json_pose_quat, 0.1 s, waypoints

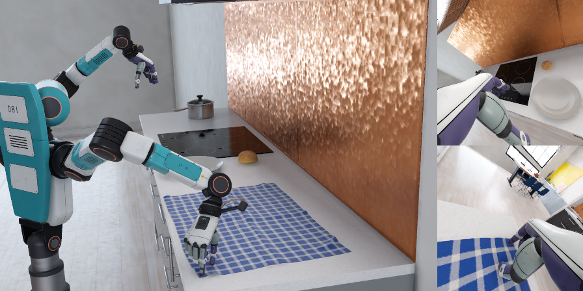R -16 -735 925, 0 -1 -100, -99 -11 0, 23, tips 15 19 121, 15 78 123, 7 36 86, -9 31 78, -19 32 70. L 560 -53 1314, 0 0 -100, -100 0 0, 93, tips 15 10 122, 21 -103 119, 4 -105 123, -13 -106 119, -28 -102 98. Camera -1073 -1524 1615, 79 55 -26, 56 -83 -5
{"right": {"position": [-0.016, -0.735, 0.925], "rotation": [0.003, 0.743, -0.669, 0.003], "gripper": 0.023, "thumb": [0.015, 0.019, 0.121], "index": [0.015, 0.078, 0.123], "middle": [0.007, 0.036, 0.086], "ring": [-0.009, 0.031, 0.078], "little": [-0.019, 0.032, 0.070]}, "left": {"position": [0.560, -0.053, 1.314], "rotation": [0.001, 0.707, -0.707, 0.000], "gripper": 0.093, "thumb": [0.015, 0.010, 0.122], "index": [0.021, -0.103, 0.119], "middle": [0.004, -0.105, 0.123], "ring": [-0.013, -0.106, 0.119], "little": [-0.028, -0.102, 0.098]}}

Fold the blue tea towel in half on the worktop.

{"right": {"position": [-0.016, -0.735, 0.921], "rotation": [0.003, 0.744, -0.669, 0.000], "gripper": 0.000, "thumb": [0.018, 0.050, 0.112], "index": [0.018, 0.048, 0.117], "middle": [0.007, 0.034, 0.083], "ring": [-0.009, 0.030, 0.074], "little": [-0.017, 0.031, 0.067]}, "left": {"position": [0.560, -0.054, 1.314]}}
